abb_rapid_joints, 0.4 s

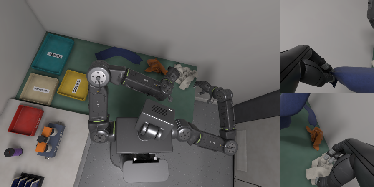R joints -52 63 70 126 100 -72 -18, 348 -402 234, 6 8 -100, 86 50 9, 40, tips 13 14 105, 18 66 106, 3 67 105, -10 67 102, -23 69 92. L joints 136 4 -92 116 64 -68 71, 377 -166 416, 58 -1 -81, -51 77 -38, 0, tips 12 -32 105, 18 -42 105, 4 -42 105, -11 -38 103, -23 -40 91. Torso joints 715. Base. Camera 6 103 1213, 30 -11 -95, -2 -99 11
T_ROB_R: MoveAbsJ [-52.2,63.1,70.4,126.1,100.1,-71.6,-18.0], vmax, fine, tool0;
T_ROB_R: g_MoveTo 39.8;
T_ROB_R: Set_thumb [12.7,13.6,104.6];
T_ROB_R: Set_index [17.6,65.5,105.6];
T_ROB_R: Set_middle [3.4,66.6,105.3];
T_ROB_R: Set_ring [-10.5,66.9,102.3];
T_ROB_R: Set_little [-22.7,69.2,91.8];
T_ROB_L: MoveAbsJ [136.4,3.6,-92.0,116.4,63.8,-68.0,70.9], vmax, fine, tool0;
T_ROB_L: g_MoveTo 0.0;
T_ROB_L: Set_thumb [11.8,-31.6,105.0];
T_ROB_L: Set_index [18.2,-42.0,105.5];
T_ROB_L: Set_middle [4.0,-41.9,105.2];
T_ROB_L: Set_ring [-10.5,-38.3,102.5];
T_ROB_L: Set_little [-23.5,-39.7,91.5];
Set_torso [715.2];
Set_base [0.0,0.0,0.0];

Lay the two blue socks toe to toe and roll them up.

T_ROB_R: MoveAbsJ [-49.0,65.7,60.7,117.0,111.6,-71.4,-43.8], vmax, fine, tool0;
T_ROB_R: g_MoveTo 39.9;
T_ROB_R: Set_thumb [12.7,13.3,104.5];
T_ROB_R: Set_index [17.6,65.7,105.6];
T_ROB_R: Set_middle [3.4,65.5,105.3];
T_ROB_R: Set_ring [-10.5,66.8,102.2];
T_ROB_R: Set_little [-22.9,68.9,92.0];
T_ROB_L: MoveAbsJ [136.5,3.6,-92.0,116.3,63.8,-68.0,70.8], vmax, fine, tool0;
T_ROB_L: Set_thumb [19.8,-75.4,74.6];
T_ROB_L: Set_index [14.7,-15.7,90.0];
T_ROB_L: Set_middle [4.1,-30.2,98.0];
T_ROB_L: Set_ring [-10.5,-38.2,102.5];
Set_base [0.1,0.0,0.0];
